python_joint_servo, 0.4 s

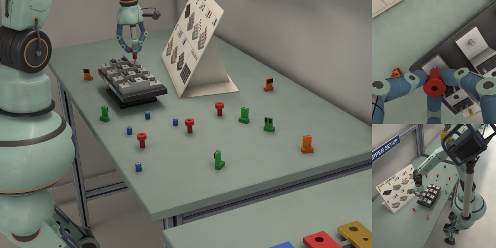R joints -30 12 117 -6 44 -166, 351 206 122, 1 0 -100, -94 -35 -1, 20, tips 0 -18 146, 16 9 146, -15 9 146. Torso joints 285. Base. Camera -180 -1578 724, 33 84 -43, 92 -39 -6
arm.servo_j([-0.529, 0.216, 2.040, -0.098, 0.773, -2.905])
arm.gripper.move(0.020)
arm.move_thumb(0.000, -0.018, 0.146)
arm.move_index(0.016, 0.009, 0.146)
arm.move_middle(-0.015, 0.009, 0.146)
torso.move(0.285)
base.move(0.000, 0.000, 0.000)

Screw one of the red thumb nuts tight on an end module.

arm.servo_j([-0.528, 0.230, 2.052, -0.101, 0.745, -2.902])
arm.gripper.move(0.005)
arm.move_thumb(0.000, -0.006, 0.140)
arm.move_index(0.000, 0.000, 0.137)
arm.move_middle(0.002, 0.000, 0.137)
